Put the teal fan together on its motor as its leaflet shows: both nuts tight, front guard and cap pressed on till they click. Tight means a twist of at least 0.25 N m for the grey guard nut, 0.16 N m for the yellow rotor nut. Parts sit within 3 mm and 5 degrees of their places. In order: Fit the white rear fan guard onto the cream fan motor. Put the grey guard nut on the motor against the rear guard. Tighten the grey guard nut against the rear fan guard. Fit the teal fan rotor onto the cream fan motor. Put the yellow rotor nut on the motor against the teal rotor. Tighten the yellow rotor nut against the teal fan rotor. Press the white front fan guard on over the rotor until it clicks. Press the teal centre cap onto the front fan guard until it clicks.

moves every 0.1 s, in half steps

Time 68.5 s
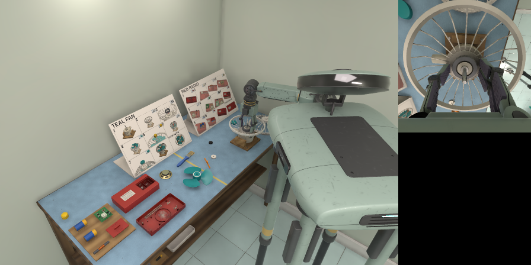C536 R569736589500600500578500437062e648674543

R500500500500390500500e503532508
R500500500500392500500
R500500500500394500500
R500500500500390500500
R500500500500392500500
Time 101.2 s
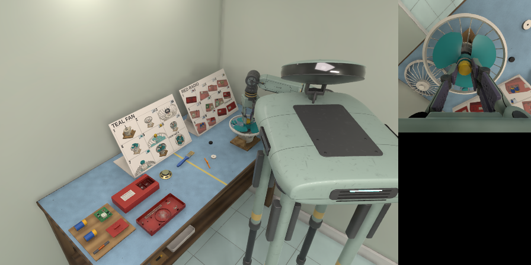C536 R569723589499600500401499490028e652676554

R500502500498604500500
R500502500500604500500
R500502498500606500500
R500502500500602500500e500490496
R500502500500606500500
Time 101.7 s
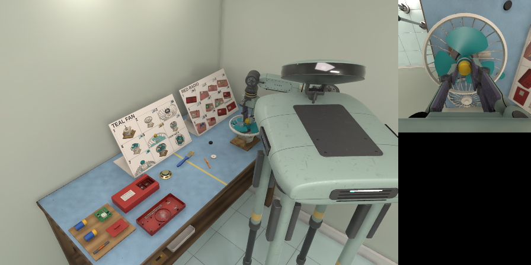C536 R569723589499600500436499577028e652668551

R500502500498606500500e500506502
R500502498498604500500e500504502
R500502498500602500500e500504502
R498502498500606500500e498502502
R498502500498604500500e498498500
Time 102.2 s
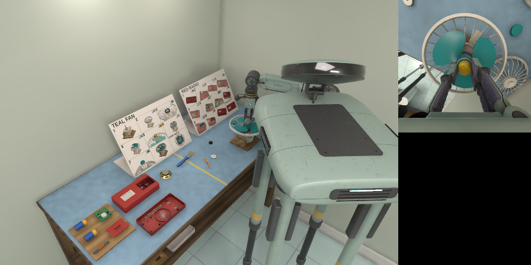C536 R569723589500600501528500596028e652668551

R498502500498606500500e500504502
R498502500498604500500
R498502500498604500500e498506504
R500502500500602502500
R500502500500602502500e502504500
